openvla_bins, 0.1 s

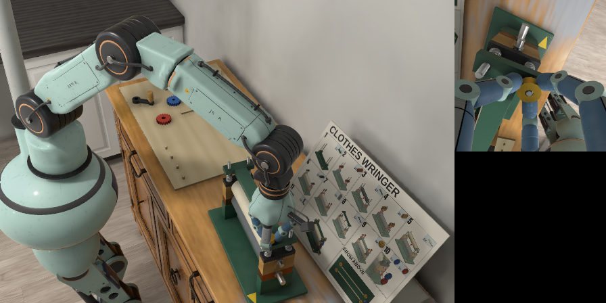R 90 186 1060, 0 75 67, -97 16 -18, 18, tips 0 -18 145, 14 8 146, -16 8 146. Base. Camera 1061, 1 -74 -67

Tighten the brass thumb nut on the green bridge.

128 128 129 128 156 153 6 128 124 130 133 130 131 124 131 131 128 128 128
